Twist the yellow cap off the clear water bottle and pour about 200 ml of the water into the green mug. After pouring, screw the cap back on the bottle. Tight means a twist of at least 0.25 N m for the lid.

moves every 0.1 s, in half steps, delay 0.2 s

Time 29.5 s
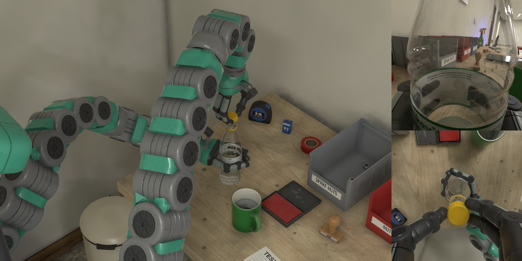C541 R520782587500600500425500434022t500480645i512519646m488520646e494714530 L530821582592501460460500408000t500509642i512496641m488496641e425778587

R500514500
R500510500
R500510500t500519492i500488496m500484495
R500512500500504500500t500522490i500487495m500483494
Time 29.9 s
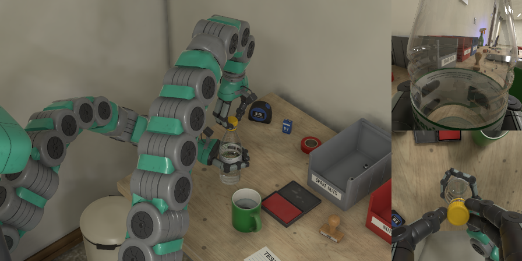C541 R521786587500600500425500434022t500480645i512518645m488520645e494714530 L530821582592501460460500408000t500509642i512496641m488496641e425778587

R500510500500522500500t500524488i500485495m500481493
R500510500500546500500
R499510498500572500500
R499510498500590500500
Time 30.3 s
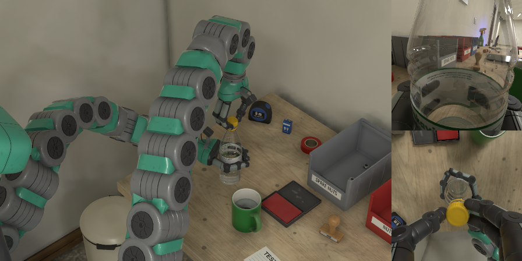C541 R521786587500600500421500439021t500480645i512517645m488519645e494714530 L530821582592501460460500408000t500509642i512496641m488496641e425778587

R498508501500598500500
R498508501499602498500
R498502501501600497500
R498500501502600499500
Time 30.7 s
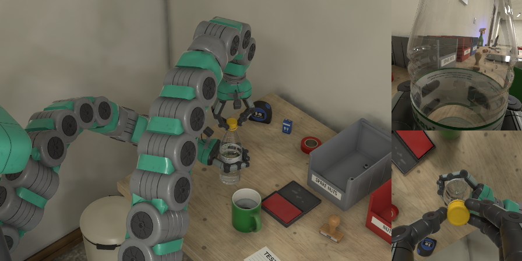C541 R520787586499600500400499496021t500481644i512518645m488520645e494714530 L530821582592501460460500408000t500509642i512496641m488496641e425778587

R498500501500600500500
R498500501500600500500
R498500501502600499500
R498500501502600499500
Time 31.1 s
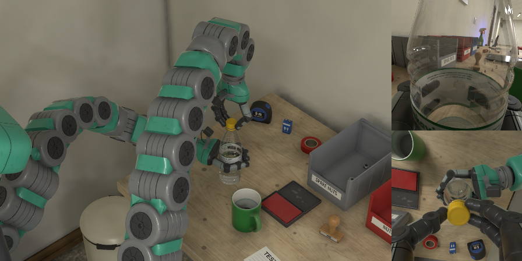C541 R520787586499600500425500566021t500481644i512519645m488520645e493714530 L530821582592501460460500408000t500509642i512496641m488496641e425778587

R499500503500600500500
R499500503500600500500
R499500503499600498500
R499500503499598498500
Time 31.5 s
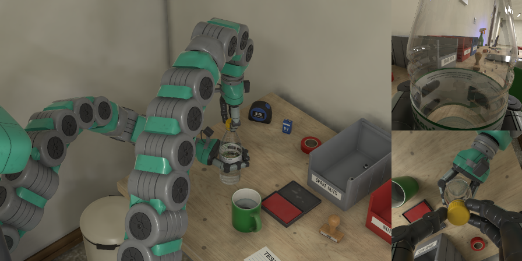C541 R519788586499600500490500599021t500481644i512519645m488520645e492714530 L530821582592501460460500408000t500509642i512496641m488496641e425778587

R502500503500600500500
R502500503502600499500
R502500503502600499500
R502500503500600500500
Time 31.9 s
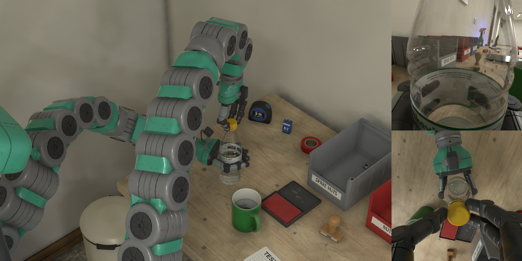C541 R519788587500600500560501580021t500481644i512519645m488520645e492715530 L530821582592501460460500408000t500509642i512496641m488496641e425778587

R502500503500600500500
R502500503500598500500t500520492i500485495m500482494
R502500503500590500500t500514495i500490497m500486496
R504500502500574500500t500508498i500494499m500491498
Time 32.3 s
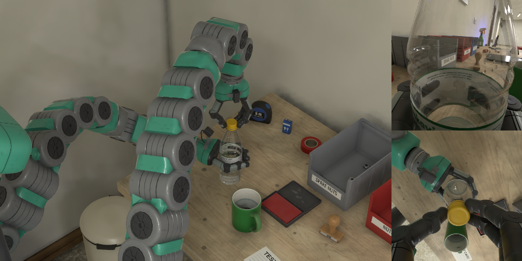C541 R519788587500600500598500518021t500481644i512519645m488520645e493715531 L530821582592501460460500408000t500509642i512496641m488496641e425778587

R503500501502544499500t500503499i500498500m500497499
Rt500500499i500501500m500501500
Rt500500499i500501500
R501500502500500500500t500499500i500502500m500502500
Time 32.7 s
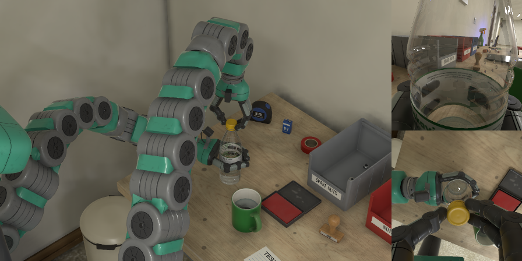C541 R519788587500600500594500466023t500480645i512519646m488521646e493715531 L530821582592501460460500408000t500509642i512496641m488496641e425778587

Rt500499500i500502500m500502500
Ri500502500
hold
Rm500500499
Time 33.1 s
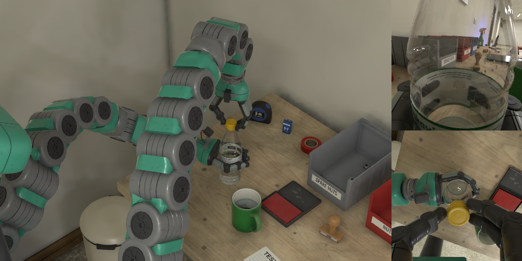C541 R519788587500600500594500465027t500478644i512521646m488523646e493715531 L530821582592501460460500408000t500509642i512496641m488496641e425778587

hold
hold
R499498496
R496498491t500500501i500499500m500500501
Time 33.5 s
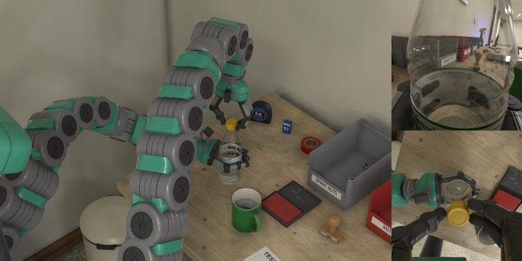C541 R520788587500600500594500465028t500477644i512522646m488523645e493715531 L530821582592501460460500408000t500509642i512496641m488496641e425778587

Rt500506501i500497500m500494501
Rt500505501i500500501m500491501
Rt500505498i500496499m500497499
Rt500509496i500490497m500496498
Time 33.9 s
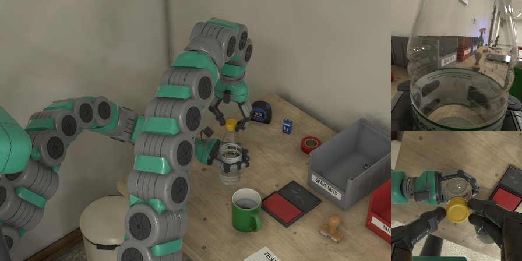C541 R519788586500600500594500465027t500478645i512522646m488523646e492714530 L530821582592501460460500408000t500509642i512496641m488496641e425778587

Rt500512494i500488496m500495497
R500500500500504500500t500514494i500487496m500492497
R500498500500524500500t500515494i500486495m500491497
R500498500500546500500t500516494i500483495m500489497
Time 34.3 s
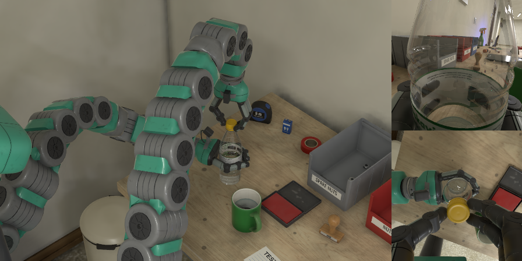C541 R519788586500600500594500465023t500480644i512521646m488519645e492714530 L530821582592501460460500408000t500509642i512496641m488496641e425778587

R501498502500556500500
R499498503500558500500
R498498501500552500500
R500498500500544500500
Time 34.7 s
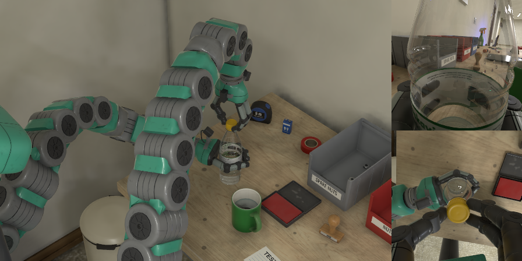C541 R519788586500600500580500440022t500480644i512521646m488518645e492714530 L530821582592501460460500408000t500509642i512496641m488496641e425778587

R501498502500536500500
R501498502500532500500
R500498500500530500500
R498498501500528500500
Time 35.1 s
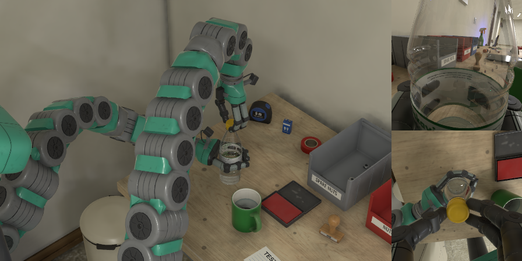C541 R519788587500600500555500417022t500480645i512520646m488518646e492714530 L530821582592501460460500408000t500509642i512496641m488496641e425778587

R499498503500526500500t500520492i500482494m500489496
R501498502500526500500t500523490i500480493m500487495
R500498500500528500500t500525488i500478491m500484494
R500498500500528500500
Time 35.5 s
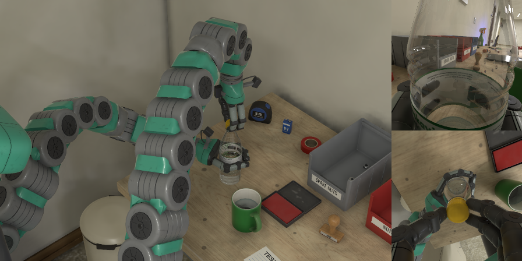C541 R519788587500600500536500407022t500480645i512520646m488518646e492715530 L530821582592501460460500408000t500509642i512496641m488496641e425778587

R500498500500526500500
R500498500501522502500
R500498500501514502500
R500498500500506500500
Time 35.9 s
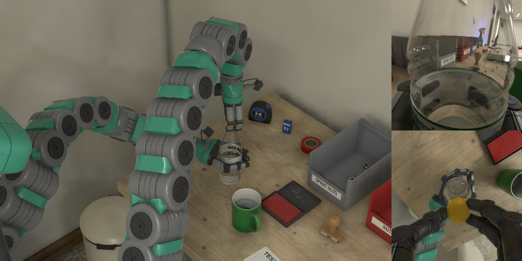C541 R519788587500600500517500402021t500481645i512520646m488518646e492715531 L530821582591501459459500409000t500509642i512496641m488496641e425778588

hold
hold
hold
hold
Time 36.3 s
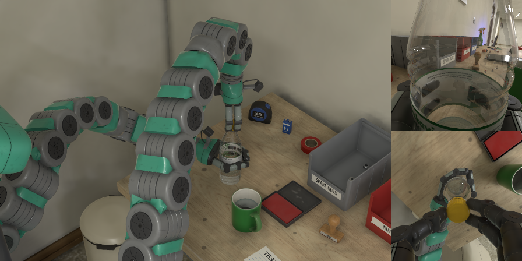C541 R519788587500600500512500401021t500481645i512520646m488518646e492715530 L530821582591501459459500409000t500509642i512496641m488496641e425778588

hold
R500496500
hold
hold
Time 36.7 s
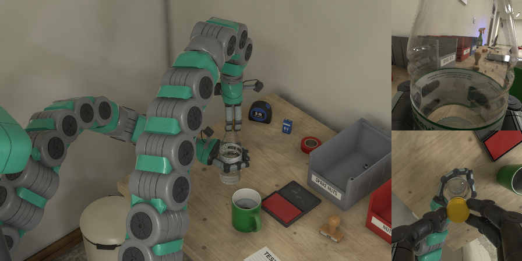C541 R519788587500600500512500401021t500481645i512520646m488518646e492715530 L530821582591501459459500409000t500509642i512496641m488496641e425778588

R500498500500512500500
R500498500500520500500
R500496500500522500500
R500496500500522500500
